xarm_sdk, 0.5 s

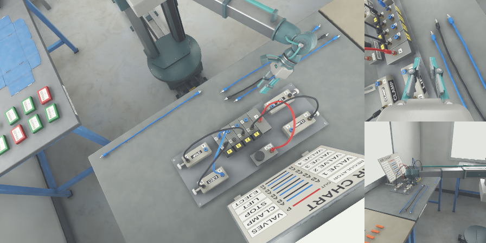R 842 123 83, 0 -65 -76, -90 33 -28, 21. Base. Camera 1158 -243 1066, -36 1 -93, 51 84 -19
arm.set_servo_cartesian([841.6, 122.7, 83.4, -159.6, -35.7, -122.7])
arm.set_gripper_position(184)
base.move(0.0, 0.0, 0.0)

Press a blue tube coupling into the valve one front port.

arm.set_servo_cartesian([806.4, 98.6, 69.7, -174.8, -52.4, -98.3])
base.move(0.1, 0.0, 0.0)
